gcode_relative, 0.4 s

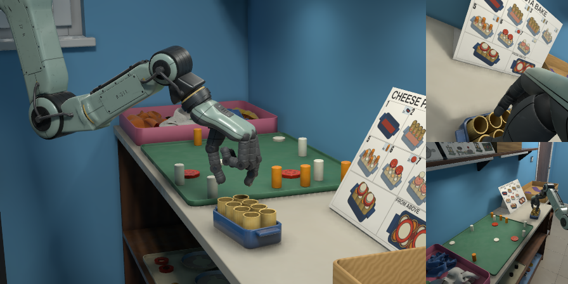R 271 -489 109, 0 -1 -100, 47 -88 1, 22, tips 19 27 148, 20 86 150, 8 52 89, -13 49 79. Base. Camera -686 -1455 501, 66 71 -23, 73 -68 -2

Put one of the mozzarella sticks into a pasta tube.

G91 G1 X33.5 Y63.1 Z-1.3 A0.0 B0.0 C0.0 S22.2
